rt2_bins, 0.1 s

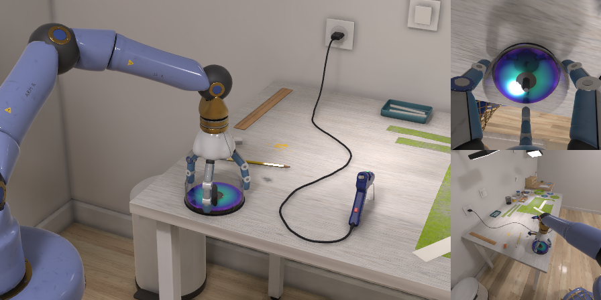R 548 246 790, 0 2 -100, 50 -87 -2, 126, tips 0 -71 148, 61 36 148, -61 36 148. Camera 118 -1111 1614, 28 84 -46, 95 -32 0

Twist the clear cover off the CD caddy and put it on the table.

0 128 127 133 128 128 128 56 128 128 128 128 128 128 128 128 128
